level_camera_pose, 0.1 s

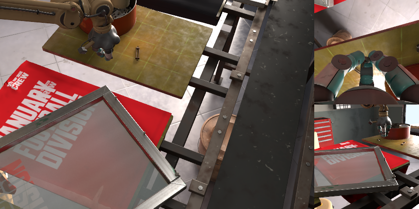R -128 915 872, 4 100 1, -36 1 93, 8, tips 0 -15 120, 13 7 121, -11 6 121. Camera 1001, 5 81 58, 100 -6 0
R468729468504600501464501593008t500500500i500500500m500500500

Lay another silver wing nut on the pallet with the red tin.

R462731480501600501473500596000t500512492i496492496m503493496
